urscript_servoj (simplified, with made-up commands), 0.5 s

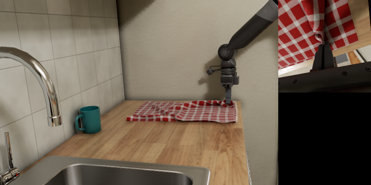R joints 15 13 -4 118 1 48 -10, 486 -144 32, 0 0 -100, -16 -99 0, 3. Camera 463 1170 369, 32 -93 -21, -95 -31 -7
servoj([0.2643, 0.2270, -0.0631, 2.0677, 0.0228, 0.8459, -0.1788])
rq_move(249)

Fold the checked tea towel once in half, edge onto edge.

servoj([0.2646, 0.2271, -0.0630, 2.0899, 0.0238, 0.8253, -0.1804])
rq_move(255)
